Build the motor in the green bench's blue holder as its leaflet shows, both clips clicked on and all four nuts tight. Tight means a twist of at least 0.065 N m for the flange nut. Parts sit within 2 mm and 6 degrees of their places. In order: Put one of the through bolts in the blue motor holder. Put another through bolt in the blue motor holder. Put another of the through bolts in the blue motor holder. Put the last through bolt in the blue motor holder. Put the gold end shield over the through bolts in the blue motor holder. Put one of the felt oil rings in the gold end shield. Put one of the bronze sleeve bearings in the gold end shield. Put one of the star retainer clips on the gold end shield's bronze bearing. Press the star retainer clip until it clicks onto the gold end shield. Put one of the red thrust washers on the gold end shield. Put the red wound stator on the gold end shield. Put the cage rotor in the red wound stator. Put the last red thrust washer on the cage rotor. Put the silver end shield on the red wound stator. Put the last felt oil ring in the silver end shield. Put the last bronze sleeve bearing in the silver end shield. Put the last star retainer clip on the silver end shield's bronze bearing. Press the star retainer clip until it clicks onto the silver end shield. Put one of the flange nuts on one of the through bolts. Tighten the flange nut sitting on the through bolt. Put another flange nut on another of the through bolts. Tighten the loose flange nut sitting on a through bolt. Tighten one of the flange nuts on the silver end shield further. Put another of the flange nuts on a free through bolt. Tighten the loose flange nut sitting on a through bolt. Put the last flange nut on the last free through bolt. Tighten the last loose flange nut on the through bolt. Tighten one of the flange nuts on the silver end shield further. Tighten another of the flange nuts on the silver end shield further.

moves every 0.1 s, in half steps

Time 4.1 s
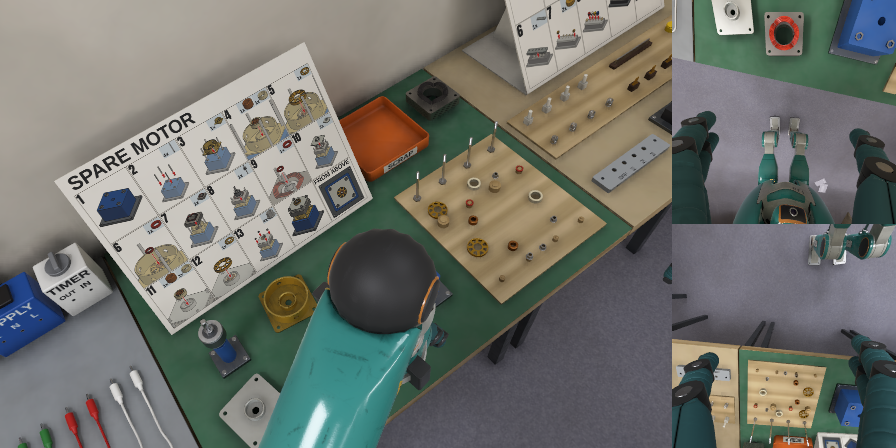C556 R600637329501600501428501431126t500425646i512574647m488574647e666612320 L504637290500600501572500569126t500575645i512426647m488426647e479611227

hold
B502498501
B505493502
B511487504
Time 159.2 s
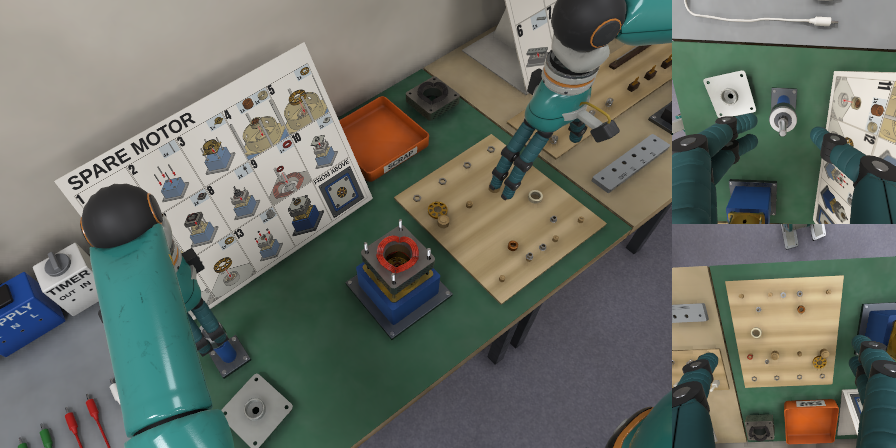C556 R563650374499600501418500443126t500425645i512574647m488574647e633614389 L441659322500600500444500583052t500535646i512466647m488466647e473617257

L503540500
L500538500e494510492
L500536500
L501532501
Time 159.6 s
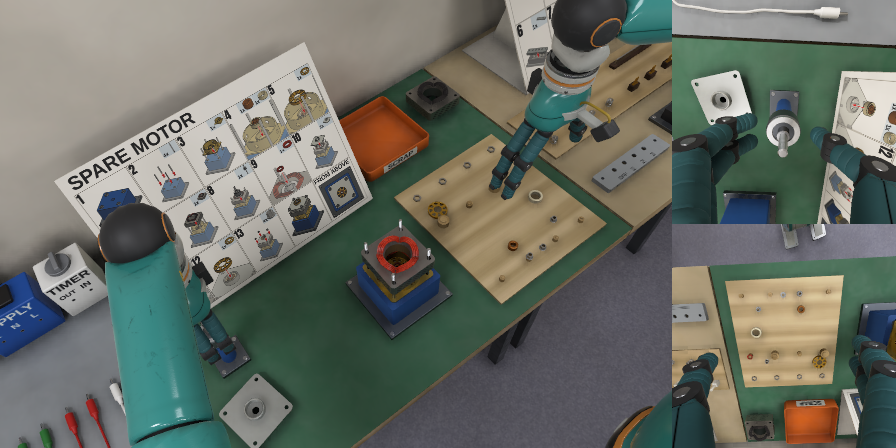C556 R563650374499600501418500443126t500425645i512574647m488574647e633613388 L441667321500600500444500583052t500535646i512466647m488466647e471620255

L500520500
L500506500
hold
Lt500496500i500504500m500504500
Lt500495500i500505500m500505500
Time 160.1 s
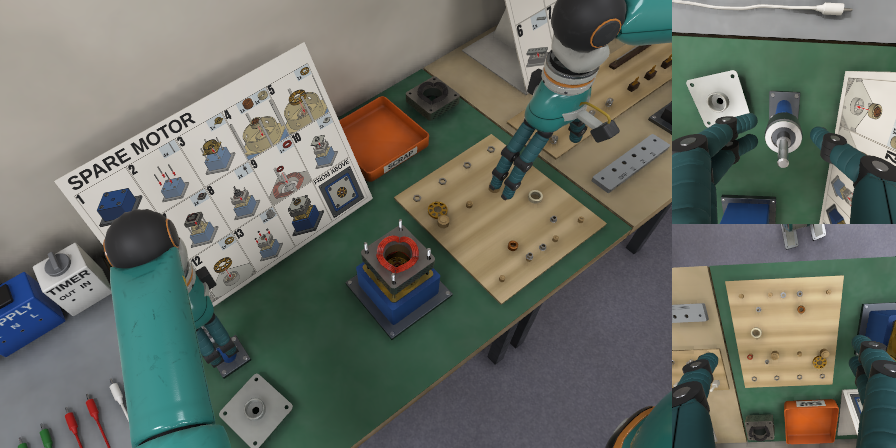C556 R563650374499600501418500443126t500425645i512574647m488574647e633613388 L441669322500600500444500583051t500534646i512466647m488467647e470622254

Lt500495500i500505500m500505500
Lt500495500i500505500m500505500
Lt500495500i500505500m500505500
Lt500495500i500505500m500505500
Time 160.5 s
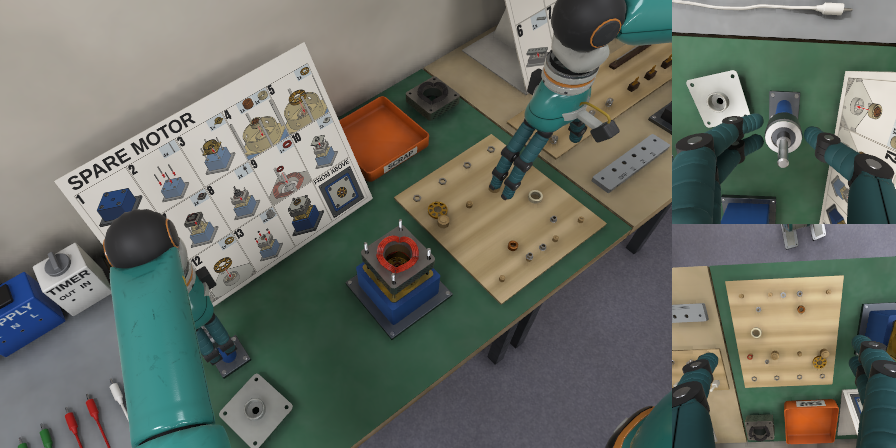C556 R563650374499600501418500443126t500425645i512574647m488574647e633613388 L441669322500600500444500583038t500528646i512473647m488473647e471622254

Lt500495500i500505500m500505500
Lt500495500i500505500m500505500
Lt500498500i500505500m500505500
Li500501500m500501500
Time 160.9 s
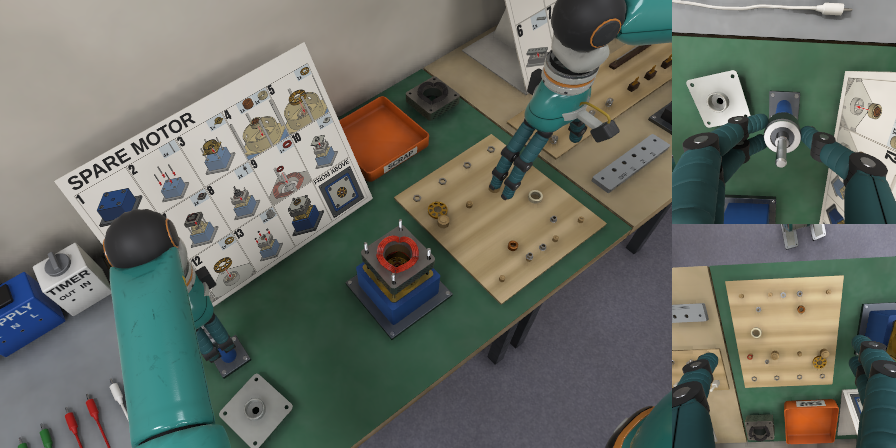C556 R563650374499600501418500443126t500425645i512574647m488574647e633613388 L441669322500600500444500583030t500524646i512477647m488477647e470622254

Lt500488496i500508497m500508497
Lt500478491i500515494m500515494
L500498500t500472487i500520492m500520492
L500492500t500474488
L500480500i500520493m500520493
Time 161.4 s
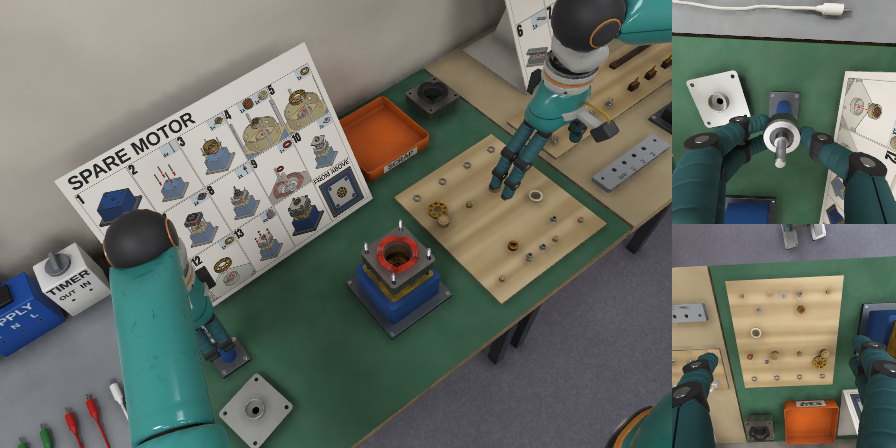C556 R563650374500600501418500443126t500425645i512574647m488574647e633613388 L441668322500600500444500583026t500522645i512478646m488479646e471622254

L500466500
L500452500
L500442500
L501440501
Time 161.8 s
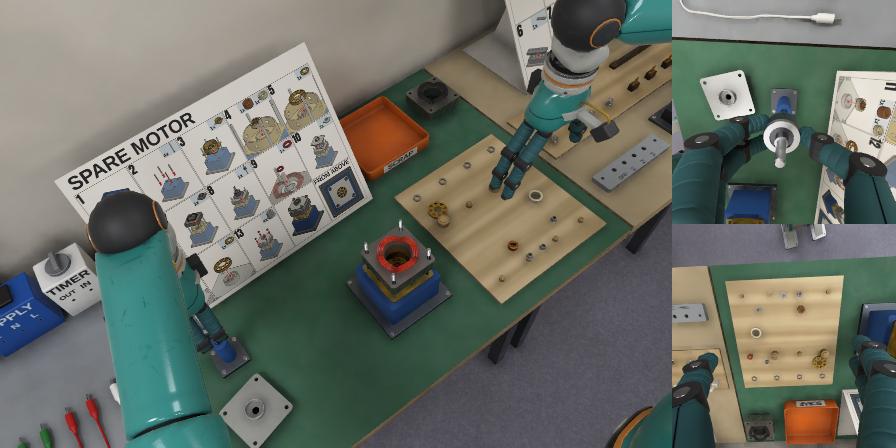C556 R563650374499600501418500443126t500425645i512574647m488574647e633613388 L441659321500600500444500583026t500522645i512478646m488479646e472617256

L501442501
L500448500
L500468500
hold
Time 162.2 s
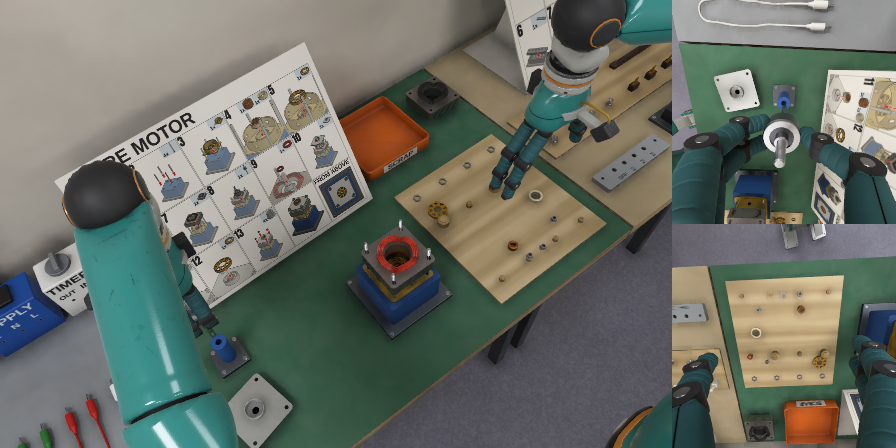C556 R563650374499600501418500443126t500425645i512574647m488574647e633613388 L441649322500600500444500583026t500522645i512478646m488479646e475612259

hold
L528494511
L558484522
L578478530
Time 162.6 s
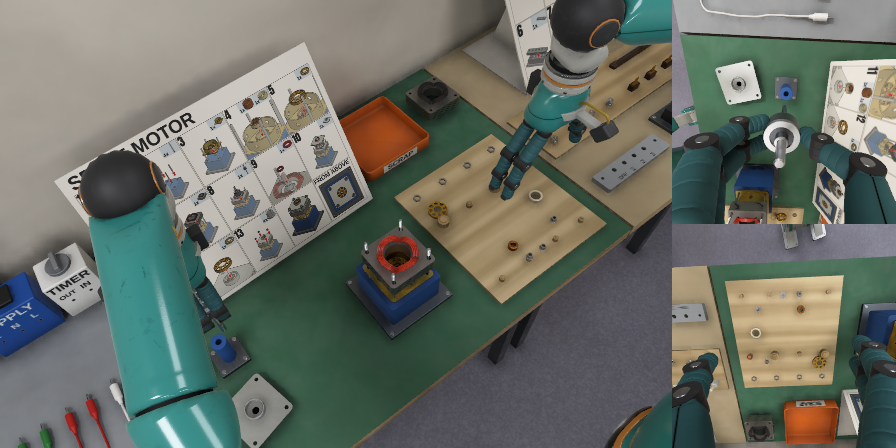C556 R563650374500600501418500443126t500425645i512574647m488574647e633613388 L447648324500600500444500583026t500522645i512478646m488479646e475611259

L584478529499500499500
L587478532e518478519
L585478533499500499500e525468520
L587478532
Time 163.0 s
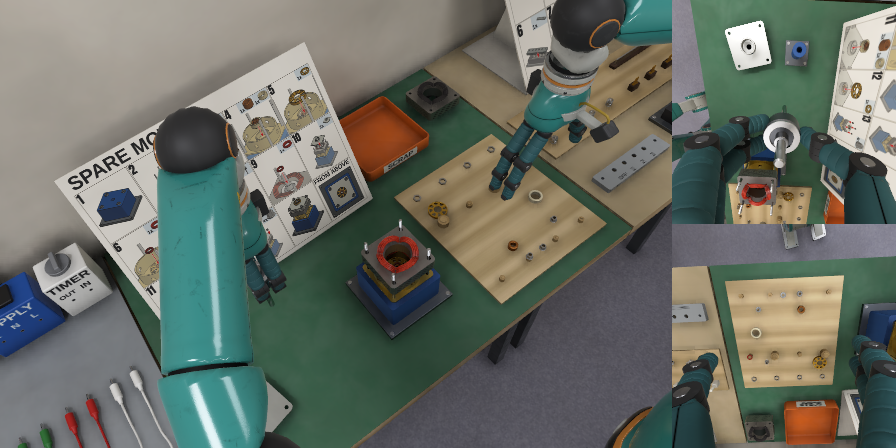C556 R563651374500600501418500443126t500425645i512574647m488574647e633614389 L465643331500600499444501583026t500522645i512478646m488479646e479607262

L585476531
L584478532499500499500
L585478533e539472532
L587478532e540470530
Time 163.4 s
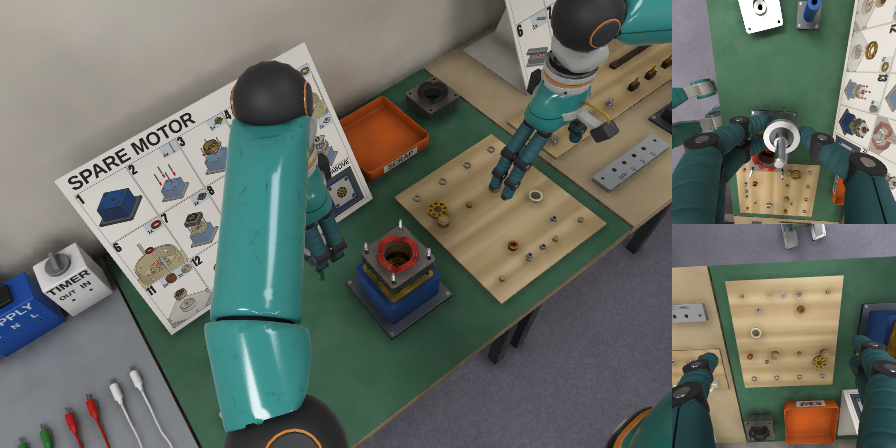C556 R563651374500600501418500443126t500425645i512574647m488574647e633614388 L484639338501600498444502583026t500522645i512478646m488479646e486602268

L585476531e540478533
L585478531499500499500e545484537
L582482531
L568496526
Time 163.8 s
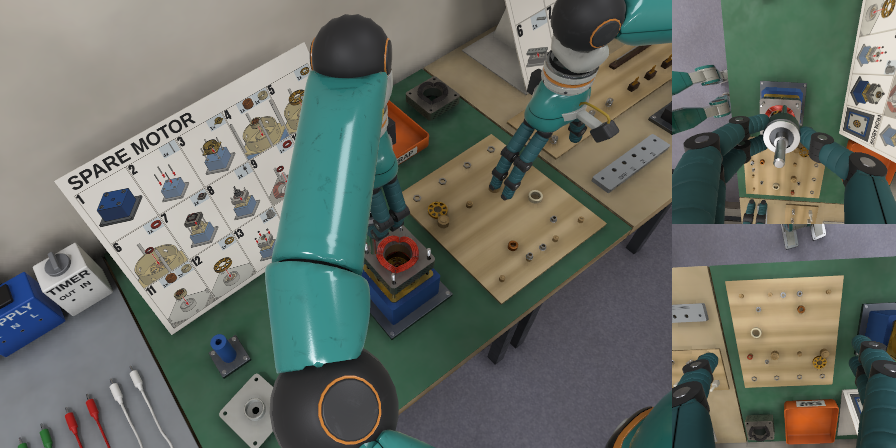C556 R563650374500600501418500443126t500425645i512574647m488574647e633614388 L502634345501600497443503582026t500522645i512478646m488479646e495598276

L546514517
L523534507
L506546503
L500550500
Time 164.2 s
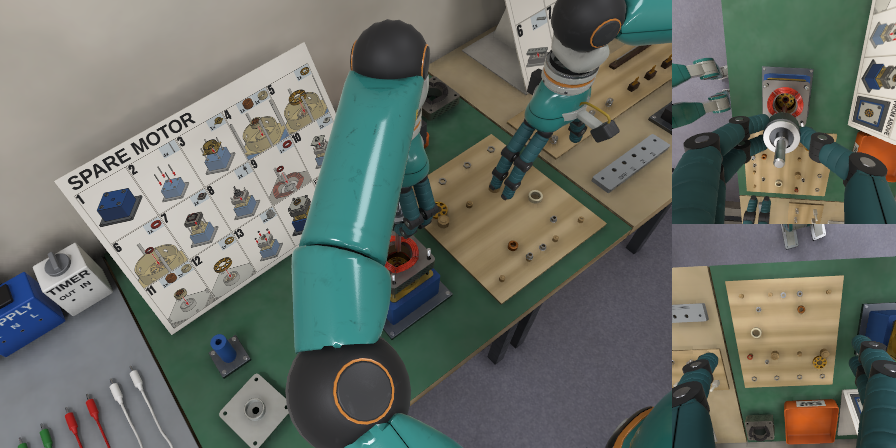C556 R563650374499600501418500443126t500425645i512574647m488574647e633614388 L509641348501600497444503583026t500522645i512478646m488479646e496601278

L500544500
L500528500
hold
hold
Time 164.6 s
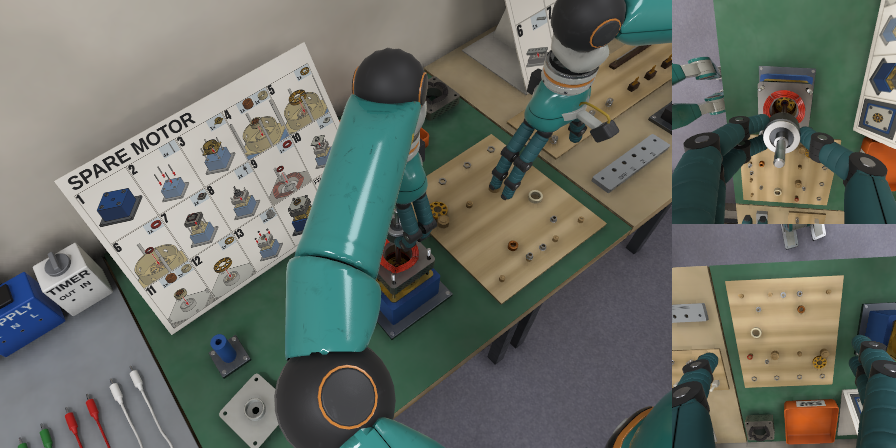C556 R563650374499600501418500443126t500425645i512574647m488574647e633614388 L509647348501600497444503582026t500522645i512478646m488479646e493603278

hold
L499504499
L497508497
L497510497
L499508499
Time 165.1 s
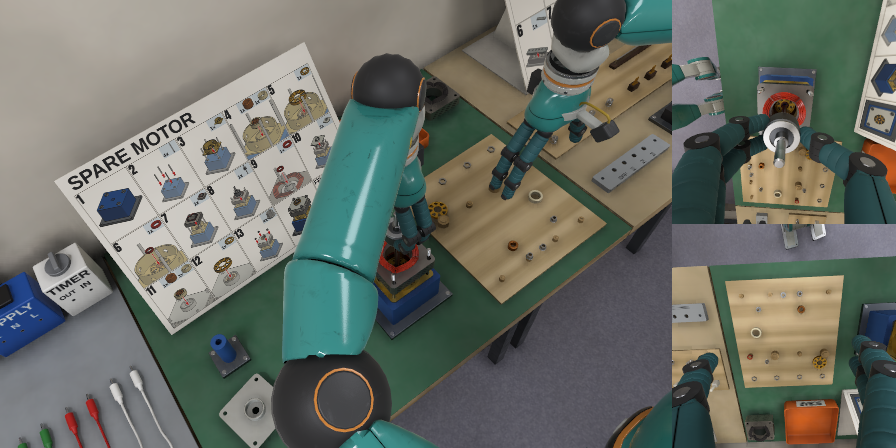C556 R563650374499600501418500443126t500425645i512574647m488574647e633614388 L508649347501600497444503583026t500522645i512478646m488479646e492604277

hold
hold
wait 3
L501500501
L501504501t500475489i500521492
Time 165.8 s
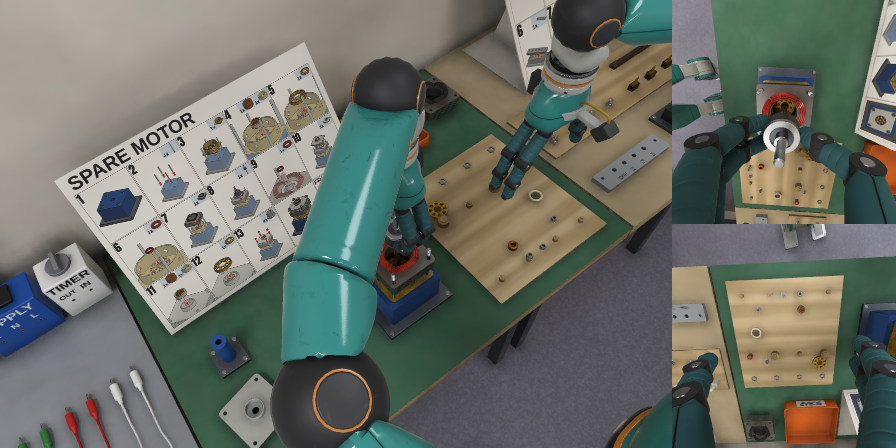C556 R563650374499600501418500443126t500425645i512574647m488574647e633614389 L508650348501600498444503582026t500522645i512478646m488479646e492604277

L500506500
L501506499
L501504499
L500504500
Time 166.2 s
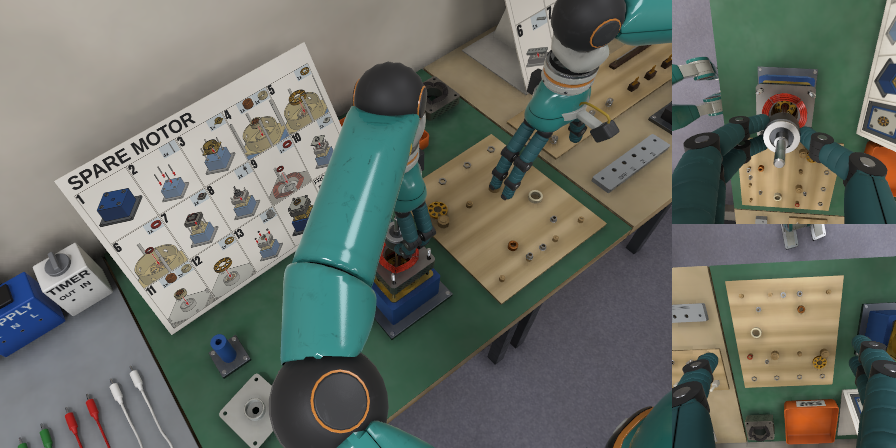C556 R563650374499600501418500443126t500425645i512574647m488574647e633614389 L509651347501600497444503582026t500522645i512478646m488479646e492605277

L500506500
L500508500
L500506500
hold
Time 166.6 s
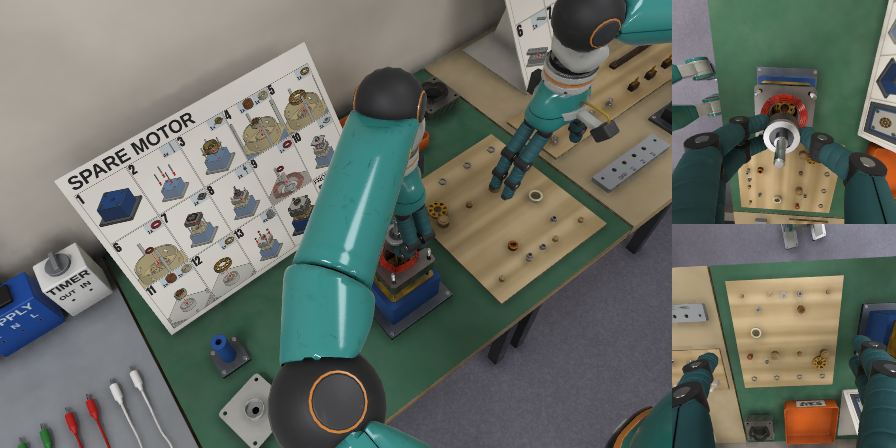C556 R563650374499600501418500443126t500425645i512574647m488574647e633614389 L508653348501600497444503583026t500522645i512478646m488479646e491606277

hold
hold
L500510500
L501522499
L501526499
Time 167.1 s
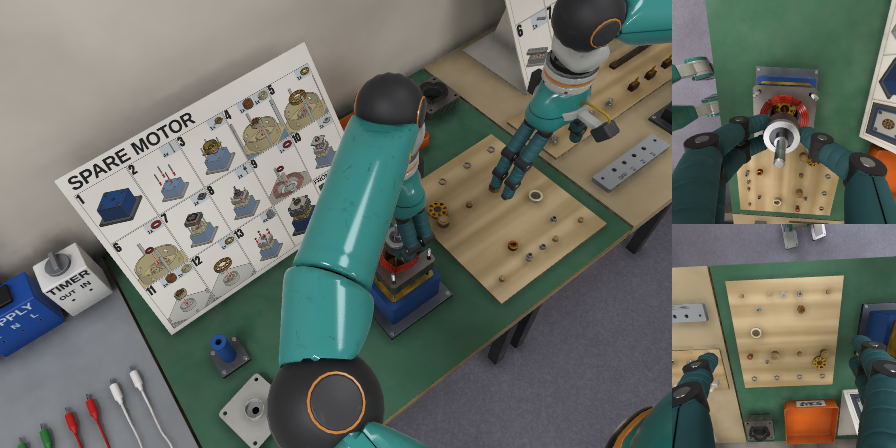C556 R563650374499600501418500443126t500425645i512574647m488574647e633614388 L509655347501600497444503582026t500522645i512478646m488479646e491607277

L500524500
L500520500
L500514500
L500506500
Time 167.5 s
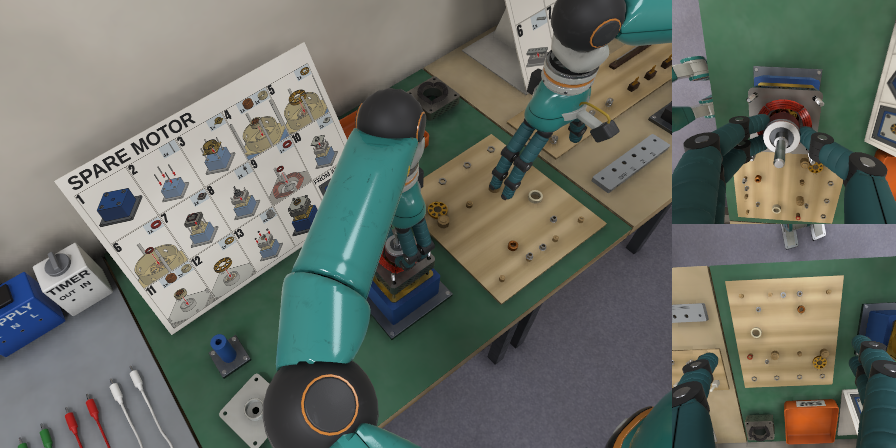C556 R563650374499600501418500443126t500425645i512574647m488574647e633614389 L508660348501600497443503582026t500522645i512478646m488479646e490609277

hold
hold
L500500500t500480492i500517494m500517494
Lt500492498i500507498m500507498
Lt500501500i500499500m500499500
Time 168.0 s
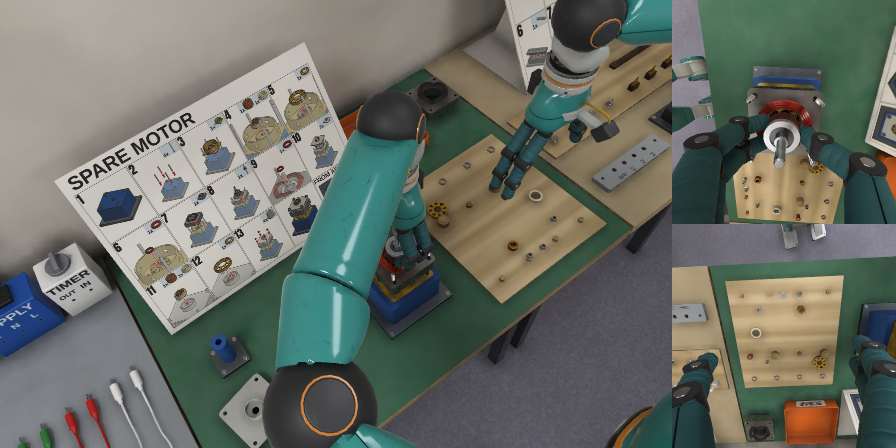C556 R563650374499600501418500443126t500425645i512574647m488574647e633614388 L509660347501600498444503582027t500522645i512478646m488478646e490609277

Lt500502500i500498500m500498500
Lt500503500i500497500m500497500
Lt500504500i500497500m500497500
Lt500508500i500494500m500493500
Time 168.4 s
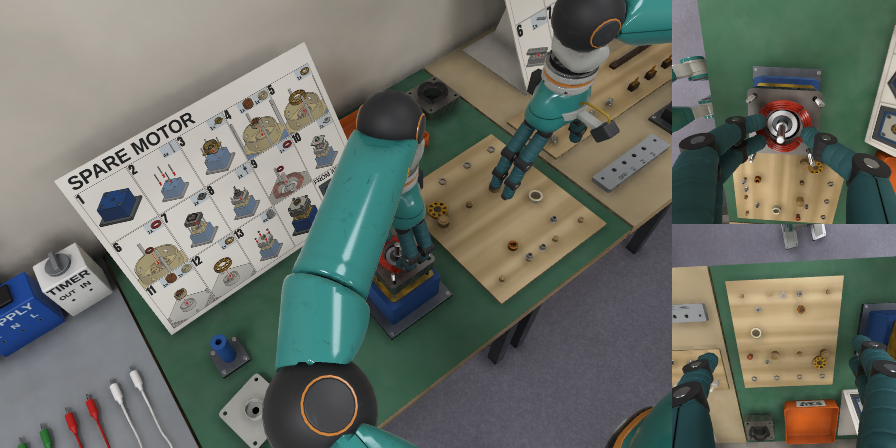C556 R563650374499600501418500443126t500425645i512574647m488574647e633614389 L508660348501600498443503582035t500526645i512474647m488474647e490609277

Lt500508500
Li500496500
Lt500502500
hold
L500490500
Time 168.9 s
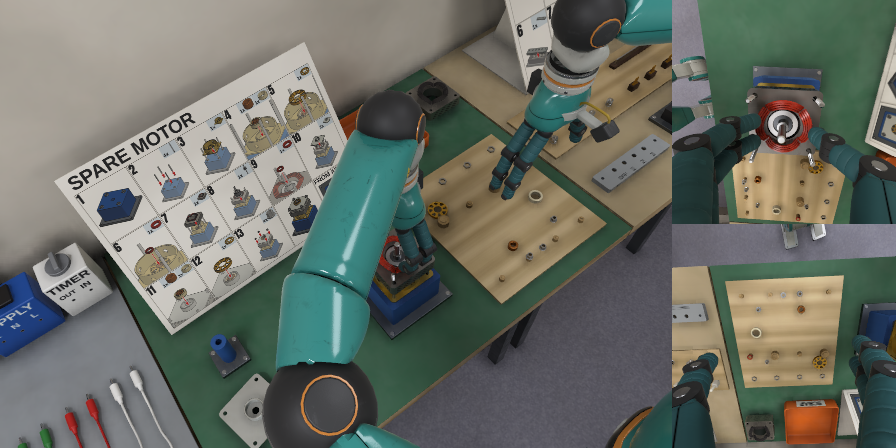C556 R563650374499600501418500443126t500425645i512574647m488574647e633614389 L508660348501600497443503582046t500533645i512470647m488469647e490609277

L500480500
L500466500
L500456500
L500454500
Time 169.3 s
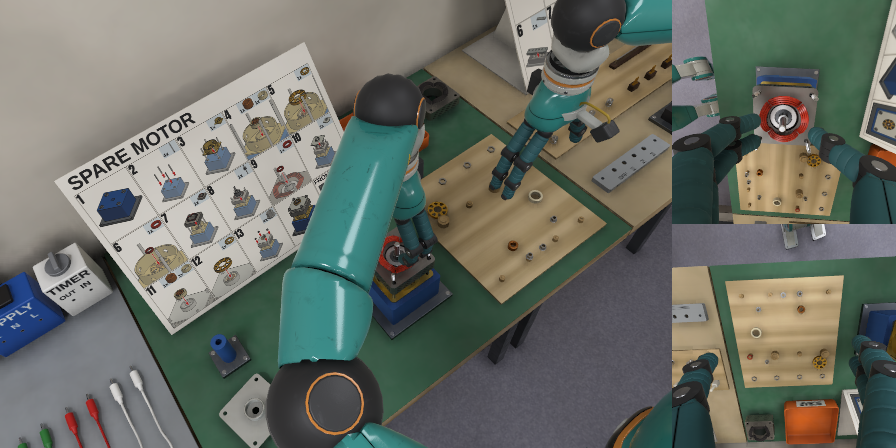C556 R563650374499600501418500443126t500425645i512574647m488574647e633614388 L508653348501600498444503582046t500533645i512469647m488469647e491606277

L500460500
L500476500
L500490500
hold
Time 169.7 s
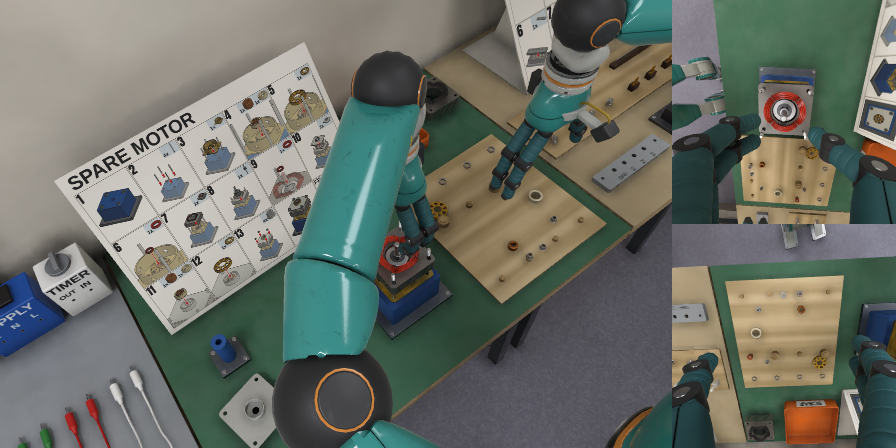C556 R563650374499600501418500443126t500425645i512574647m488574647e633614389 L509648347501600497444503582046t500533645i512469647m488469647e493604277

hold
R502518515500476500500t500504500i500497500m500497500 L471502482t500503501i500496500m500496500
R506536529500452500500t500513500i500488500m500488500 L440502460t500512501i500487500m500488500
R508546536500442500500 L413504444t500520500i500479500m500480500
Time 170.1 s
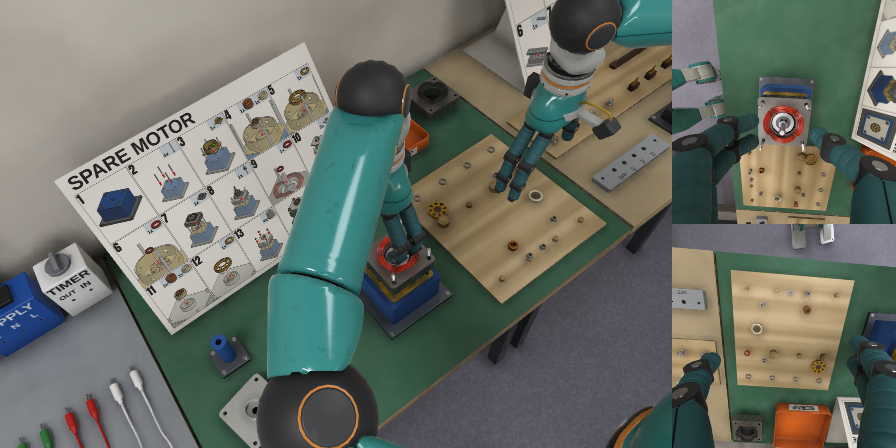C556 R563654377500600500429500429122t500430646i512569647m488569647e634615389 L502648343501600498443503582054t500536646i512465647m488465647e488604273

R506546538501440499500t500511500i500490499m500490499 L404504436501500501500t500525500i500475500m500475500
R506546538501440499500t500507500i500490499m500490499 L401504433t500527500i500475500m500475500e450498423
R506546538500440500500t500506500i500489500m500489500 L401504433t500523500i500477500m500476500e458502427
R509546538500438500500t500505500i500488500m500488500 L401504433t500513500i500484499m500484499e462510431
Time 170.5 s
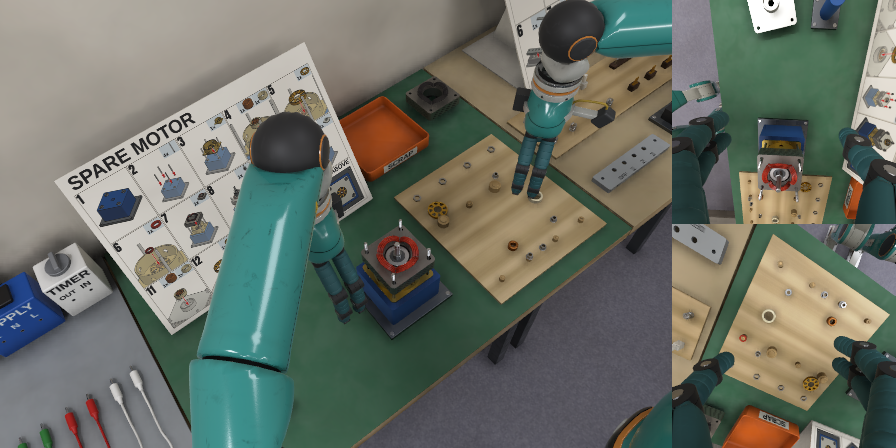C556 R565664385500600500467500406095t500442646i512555647m488555646e638619389 L481649329500600499443501582116t500568646i512434647m488434647e477605257

R509546538500438500500t500506500i500488498m500487498 L400504435500500500500t500507499e467512435
R506546538500438500500t500507500i500488494m500488494 L400502435501500501500e472510435
R506546538501438501500t500508500i500487488m500487488 L403504435m500499500e477512442
R508548536501438501500t500508498i500487486m500488486 L413504441e484508451
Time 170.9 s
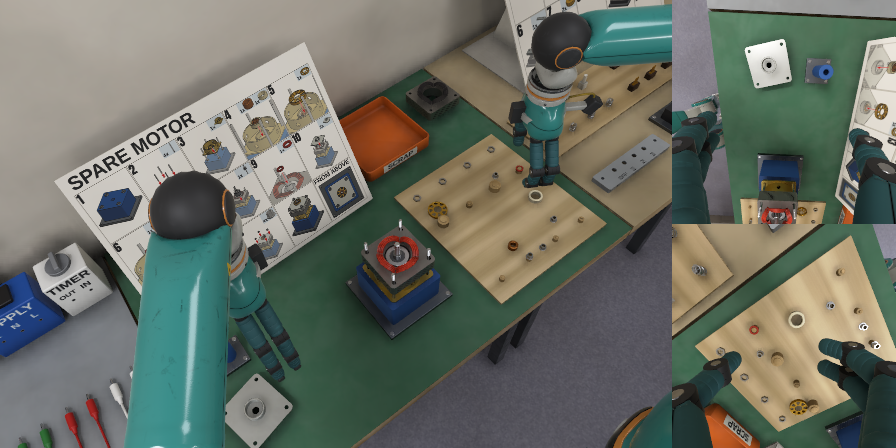C556 R566674393500600500513500401071t500450646i512538641m488538641e640622389 L460650314500600499444500583126t500575645i512427647m488427646e471607243

R508546536500440500500t500509495i500489490m500489490 L429502453
R508544536500442500500t500509491i500490495m500490495 L462502474
R506540532500448500500t500510489i500491499m500491499 L487500491
R504526520500468500500t500512489i500488500m500488500
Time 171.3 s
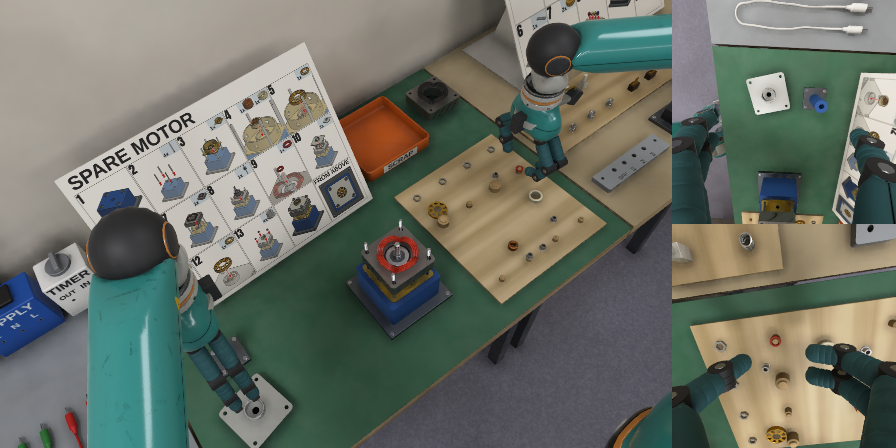C556 R568684401500600499553499415046t500462637i512525631m488525631e641625389 L450650308500600499444501583126t500575645i512427647m488426647e469608238

R502508507501488501500t500510492i500493500m500490500 L501500501501500501500
Rt500507496i500494500m500495500
Rt500505499i500496500m500497500 L500500500
Rt500505500m500498500
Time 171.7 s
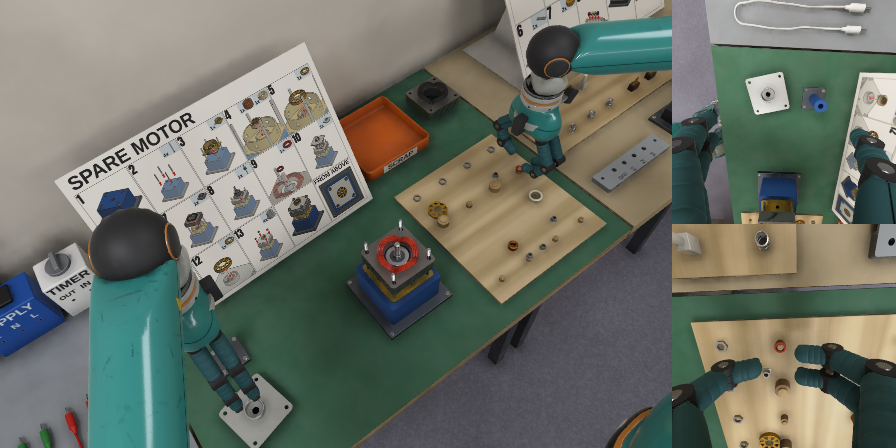C556 R568685402500600500557500418027t500473629i512517631m488517631e641625389 L450650308500600500444500583126t500575645i512427647m488426647e469608238

R497500500500514500500t500508500
R497500500500540500500
R494500500500562500500t500506500e494494500
R493500502501570499500t500505500
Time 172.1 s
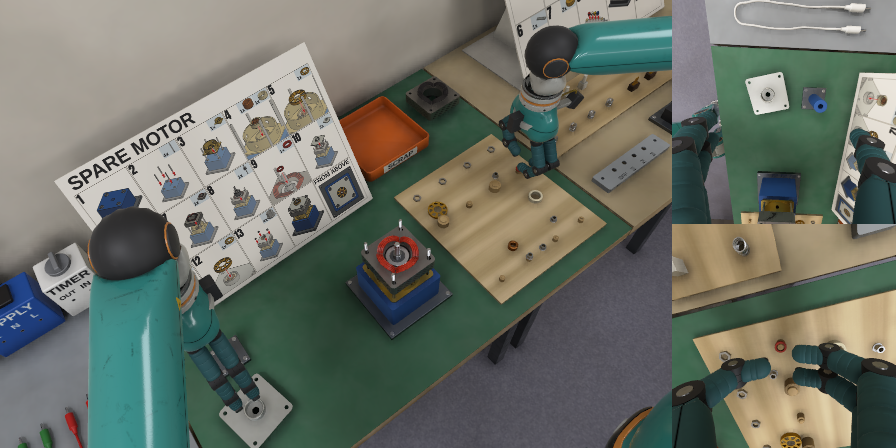C556 R567685402500600500534500406017t500480630i512515631m488515631e641625389 L450650308500600500444500583126t500575645i512427647m488426647e469608238

R494500500500556500500t500502499i500498499m500498499
R497500500500528500500t500502500i500500499m500500499
R500500500500508500500m500501500
R500500500i500501500m500501500
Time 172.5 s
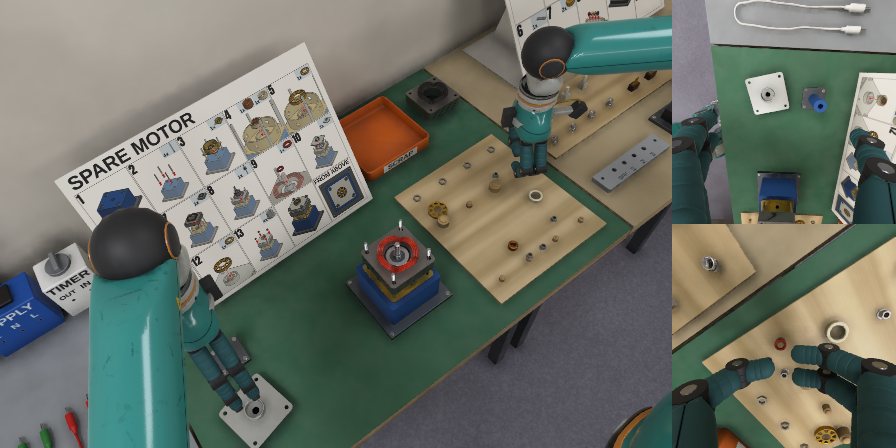C556 R566685402500600500508500400014t500483629i512514630m488514630e640625390 L450650308500600500444500583126t500575645i512427647m488426647e469608238

hold
R501504501500488500500
R503514503500464500500
R502520504500456500500
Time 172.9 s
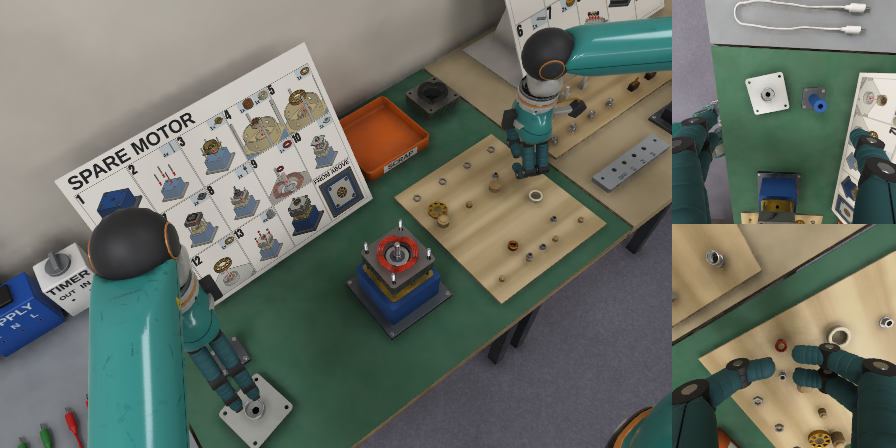C556 R567686402500600500520500402014t500484630i512515630m488515630e640625390 L450650308500600500444500583126t500575645i512427647m488426647e469608238

R500520503500470500500
R500518500500486500500
R501518499
R500516500t500505500i500495501m500495501
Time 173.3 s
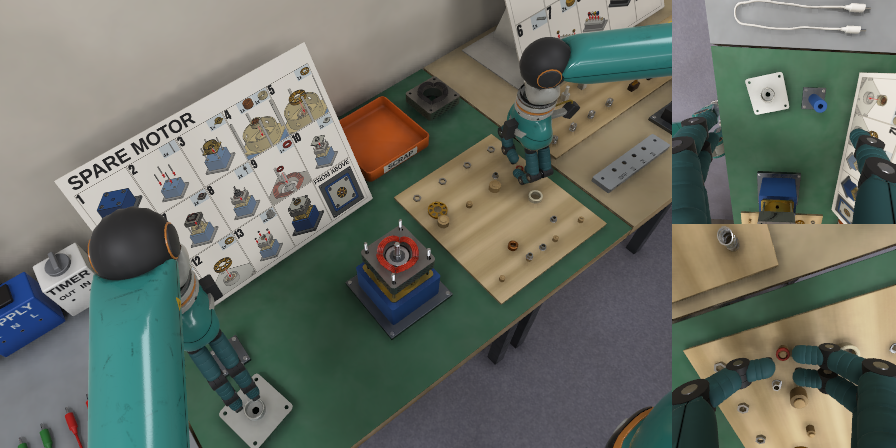C556 R567690402500600500534500406014t500484630i512515630m488515630e640627390 L450650308500600500444500583126t500575645i512427647m488426647e469608238

hold
Rt500505500i500495500m500495500
Rt500504500i500494500m500494500
Rt500499499i500499499m500494499
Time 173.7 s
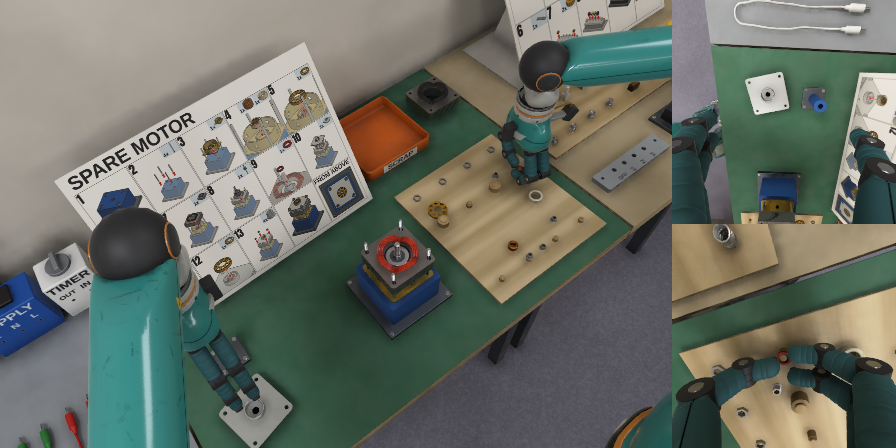C556 R567691403500600500534500406005t500488630i512511632m488509631e640627390 L450650308500600500444500583126t500575645i512427647m488426647e469608238

Rm500495500
Rt500502498i500498498m500500499
hold
Ri500497499
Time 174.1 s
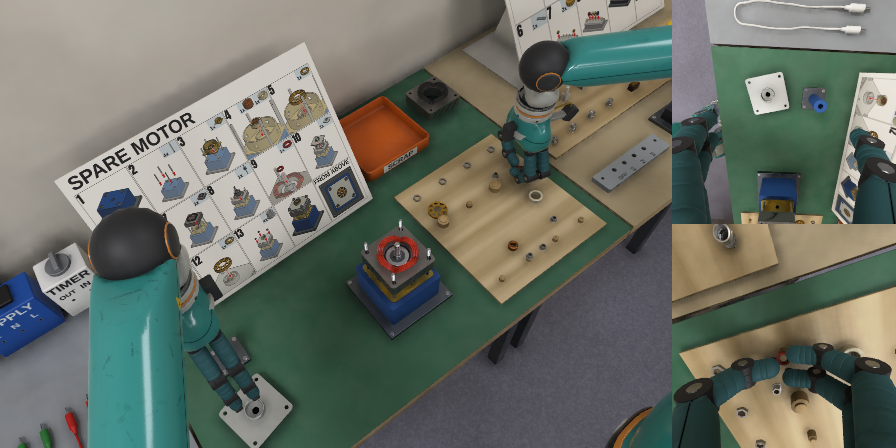C556 R567691403500600500534500406003t500488629i512510631m488506630e640627390 L450650308500600500444500583126t500575645i512427647m488426647e469608238

hold
R500498500
R500490500
R500484500
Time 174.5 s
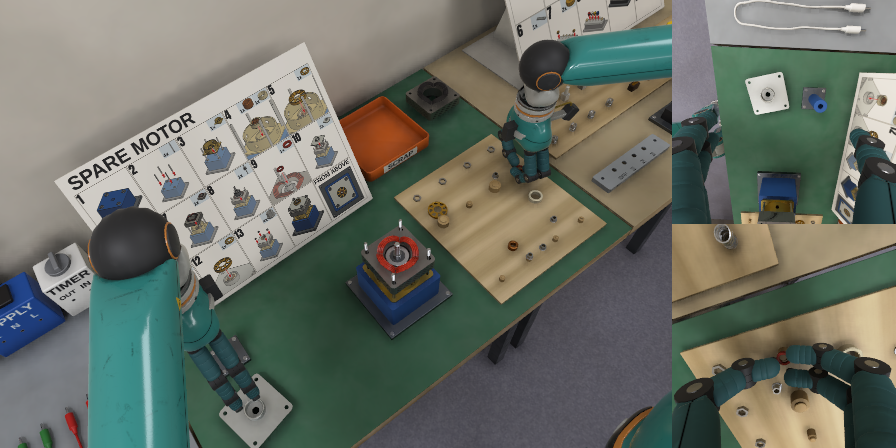C556 R567691403500600500534500406003t500488630i512510631m488507630e640627390 L450650308500600500444500583126t500575645i512427647m488426647e469608238

R500484500
R500482500
R500476500
R500478500
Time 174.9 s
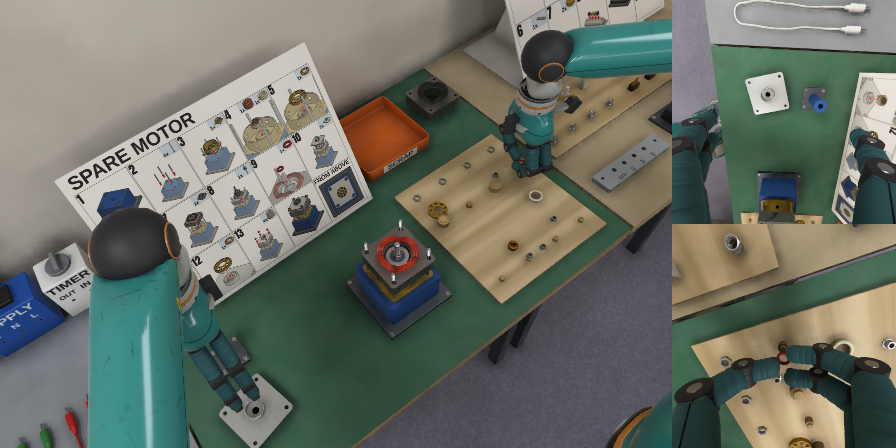C556 R567686402500600500534500406003t500488630i512510631m488507630e640626390 L450650308500600500444500583126t500575645i512427647m488426647e469608238

R500488500
hold
hold
R479486481500496500500
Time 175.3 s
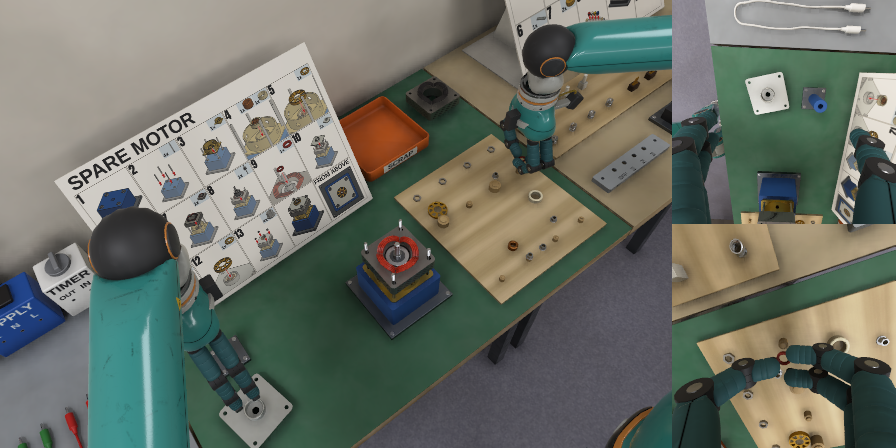C556 R567685402500600500534500406003t500488630i512510631m488507630e640625390 L450650308500600500444500583126t500575645i512427647m488426647e469608238

R458472460500492500500
R443464447499490499500e449492509
R437460441499488499500e438494509
R434456439500486500500e430496507
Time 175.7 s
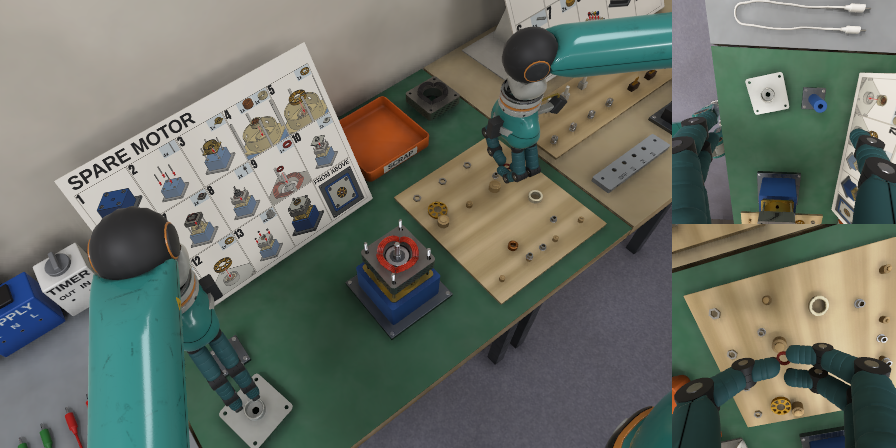C556 R556677392501600500541500409003t500488630i512510631m488507630e630625391 L450650308500600500443500582126t500575645i512427647m488426647e469608238

R433458437500488500500e429496504
R434458436500488500500e425494500
R434456436499488501500e426490496
R434458439499488501500e420488490
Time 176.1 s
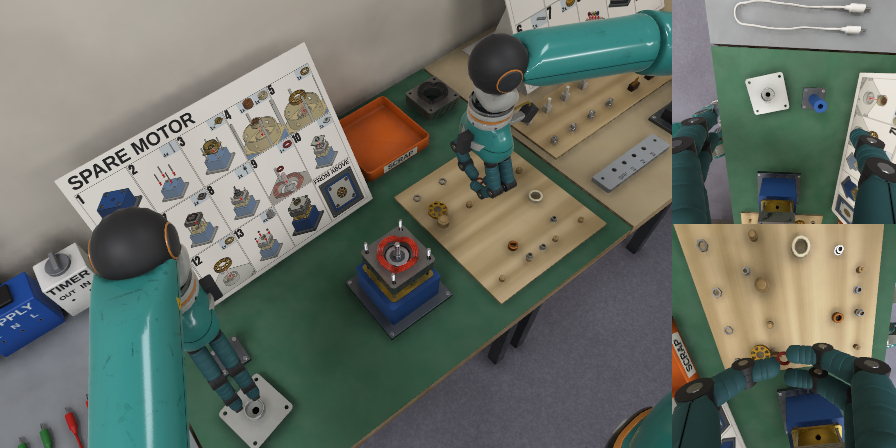C556 R542668378500600500549500413003t500488630i512510631m488507630e614623391 L450650308500600500444500583126t500575645i512427647m488426647e469608238

R434458439500488500500e421486486
R436458437500486500500e421482480
R436458437500486500500
R433464437500488500500
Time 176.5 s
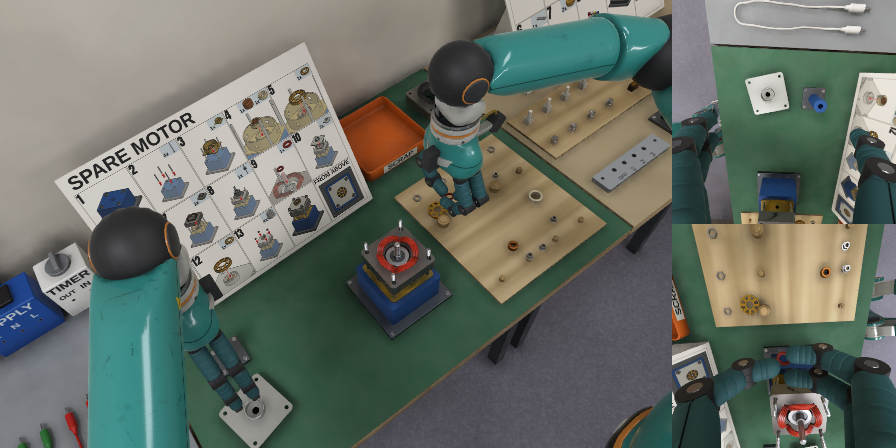C556 R528659364500600500558500419003t500488630i512510631m488507630e596620387 L450650308500600500444500583126t500575645i512427647m488426647e469608238

R430472435500488500500e423466460
R430484435500488500500e427466456
R434494436500488503500e431480457
R450508450500490503500e447502469
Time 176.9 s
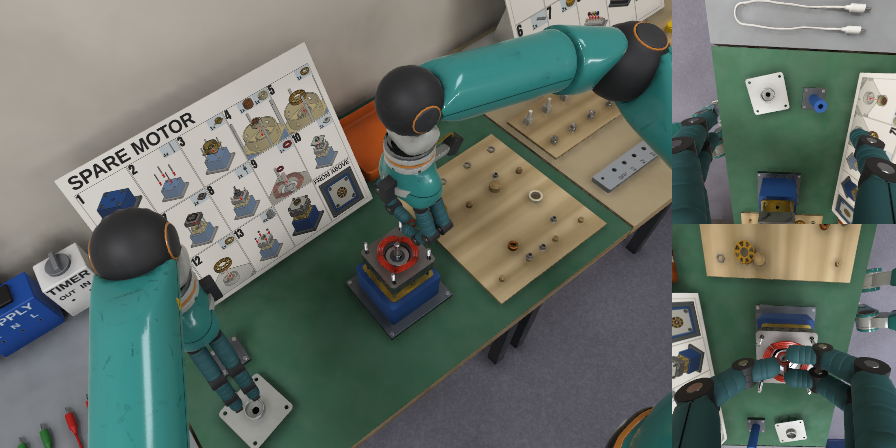C556 R513655350501600500565499424003t500488630i512510631m488507630e579614378 L450650308500600500444500583126t500575645i512427647m488426647e469608238

R470514471e468508482
R487514488500498500500e485506492
hold
hold
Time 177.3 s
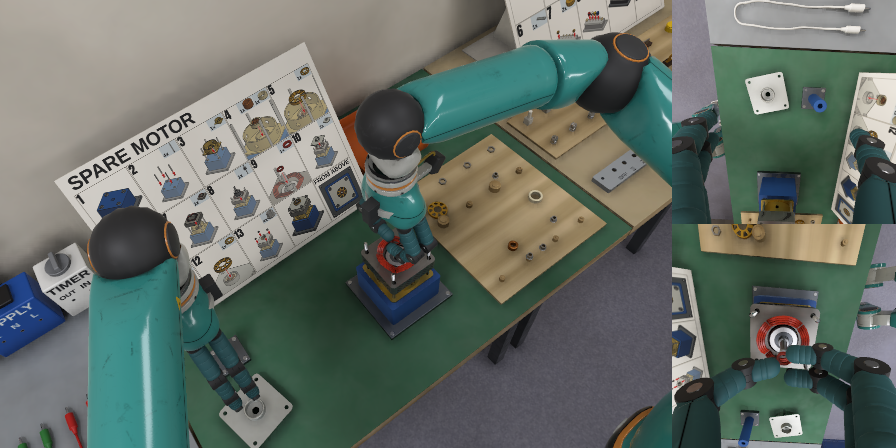C556 R509657346500600500567500426003t500488630i512510631m488507630e575615375 L450650308500600500444500583126t500575645i512427647m488426647e469608238

hold
R501504501
R501506501
R501508501
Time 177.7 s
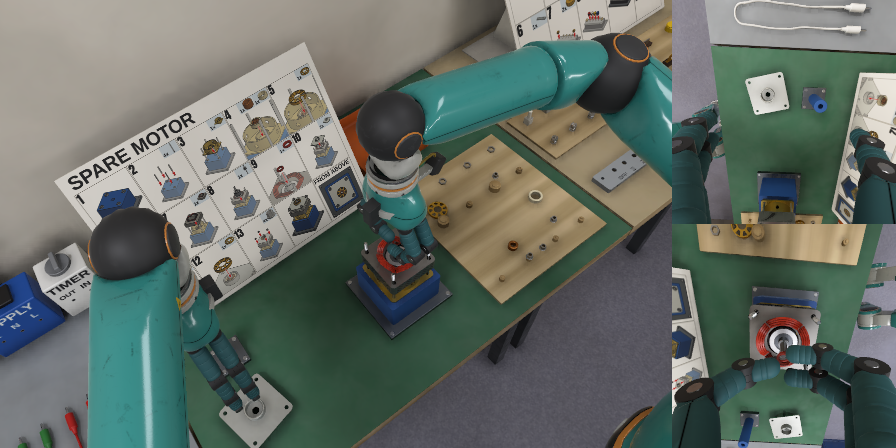C556 R509658346500600500567500426003t500488630i512510631m488507630e575616375 L450650308500600500444500583126t500575645i512427647m488426647e469608238

R501510501
R500512500
R500516500
R500518500
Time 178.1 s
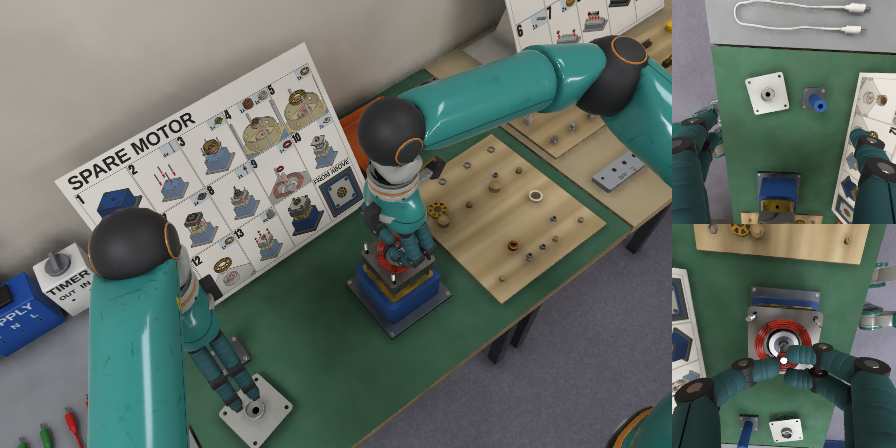C556 R509660346500600500567500426003t500488630i512510631m488507630e575617376 L450650308500600500444500583126t500575645i512427647m488426647e469608238

R500520500
R500518500
R500512500
R500506500
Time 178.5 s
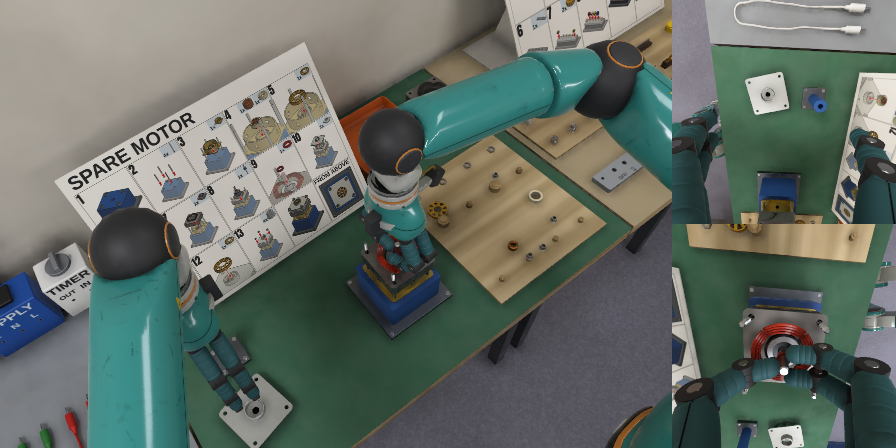C556 R509664346500600500567500426003t500488630i512510631m488507630e575619377 L450650308500600500444500583126t500575645i512427647m488426647e469608238

hold
hold
hold
Rt500501499i500499500
Rt500500499i500499500
